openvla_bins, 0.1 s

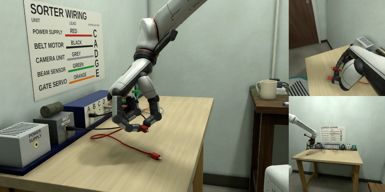R -3 89 695, 31 94 -10, -88 25 -40, 0, tips 25 51 154, 26 80 157, 10 61 93, -14 58 84, -30 58 76. Base. Camera 303, -3 -98 -20

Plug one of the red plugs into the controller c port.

128 119 138 139 148 130 0 127 130 127 128 126 127 128 129 128 128 128 128 128 128 127 128 128 128
